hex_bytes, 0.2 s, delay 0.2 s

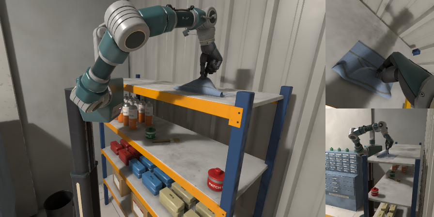R 182 22 688, -20 97 -16, 76 25 60, 0, tips 14 38 125, 16 52 126, 6 45 64, -10 42 57, -22 41 52. Camera 1490, 1 24 97, 100 -3 0

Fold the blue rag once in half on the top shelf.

8008397E881380B802FFF800800800800800800800800800800800800800800800
